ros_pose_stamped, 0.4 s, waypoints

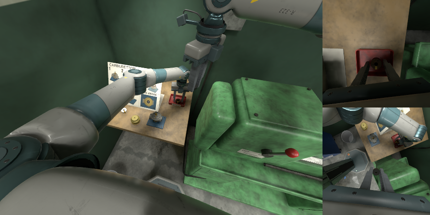R 486 9 1262, 0 0 -100, 87 -48 0, 25. L 753 84 865, 0 0 -100, 21 -98 0, 52. Base. Head 18 52. Camera 129 23 1559, 58 19 -79, 31 -95 0
right_pose: {position: {x: 0.4859, y: 0.0087, z: 1.2622}, orientation: {x: 0.861, y: 0.508, z: 0.001, w: 0.001}}
right_gripper: {position: 0.0245}
left_pose: {position: {x: 0.7531, y: 0.0837, z: 0.8648}, orientation: {x: -0.994, y: -0.106, z: -0.001, w: 0.001}}
left_gripper: {position: 0.0516}
base: {forward: 0.0000, left: 0.0000, turn_left: 0.000}
head: {pan: 0.315, tilt: 0.908}

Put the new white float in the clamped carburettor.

right_pose: {position: {x: 0.4857, y: 0.0088, z: 1.2624}, orientation: {x: 0.861, y: 0.508, z: 0.002, w: 0.002}}
right_gripper: {position: 0.0156}
left_pose: {position: {x: 0.7349, y: 0.0844, z: 0.9532}, orientation: {x: -0.994, y: -0.107, z: -0.001, w: 0.001}}
base: {forward: 0.0001, left: 0.0001, turn_left: 0.000}
